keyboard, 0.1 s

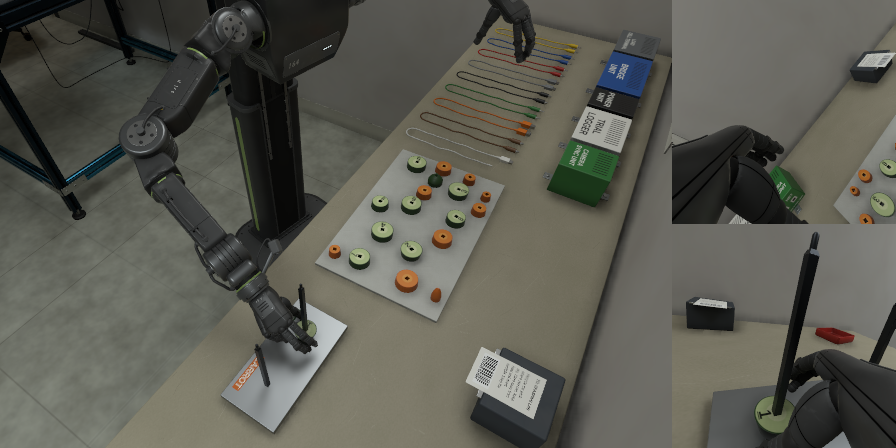R -61 793 437, 57 82 -1, 31 -22 -93, 66, tips 13 -1 105, 20 77 106, 5 77 106, -9 34 51, -18 33 47. L 328 457 883, 0 100 0, -71 0 70, 81, tips 13 10 103, 18 -89 104, 3 -90 105, -11 -90 102, -24 -88 86. Base. Camera 828, 0 75 67, 100 0 0

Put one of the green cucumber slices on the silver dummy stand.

R> ring 0 1 2
